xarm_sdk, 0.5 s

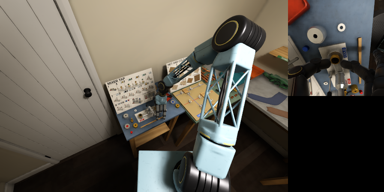R 589 99 53, -4 14 -99, -97 -23 1, 23, tips 0 -25 159, 30 108 169, 0 21 160, -30 108 169. Base. Camera 17 204 907, 64 1 -77, 1 -100 0
arm.set_servo_cartesian([589.3, 99.3, 52.6, 179.3, 8.5, -76.8])
arm.set_gripper_position(130)
arm.move_thumb(0.0, -25.4, 158.6)
arm.move_index(30.3, 107.9, 169.1)
arm.move_middle(0.0, 21.2, 160.3)
arm.move_ring(-30.3, 108.1, 169.0)
base.move(0.0, 0.0, 0.0)

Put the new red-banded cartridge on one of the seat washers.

arm.set_servo_cartesian([589.0, 98.5, 58.9, 179.3, 8.5, -76.8])
arm.set_gripper_position(178)
arm.move_thumb(0.0, -28.4, 157.6)
arm.move_index(30.3, 124.8, 157.5)
arm.move_middle(0.0, 26.8, 160.3)
arm.move_ring(-30.3, 125.2, 156.2)
